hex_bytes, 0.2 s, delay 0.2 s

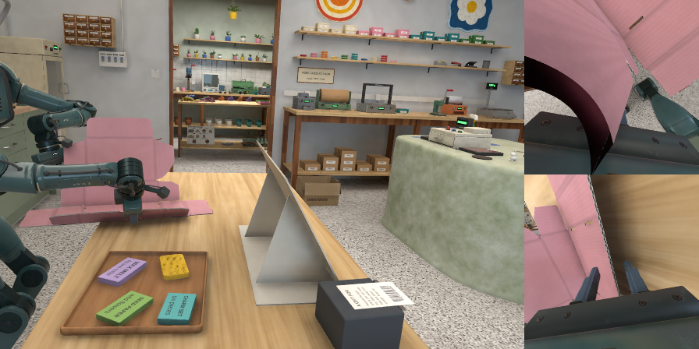R -353 404 1076, -18 74 65, 24 67 -70, 44. L -650 391 1262, 27 96 -2, -54 14 -83, 0. Base. Camera 1244, 1 24 97, 100 -5 0

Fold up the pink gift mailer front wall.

8268007F87FA7D5801995800800800800800800FEF800800800
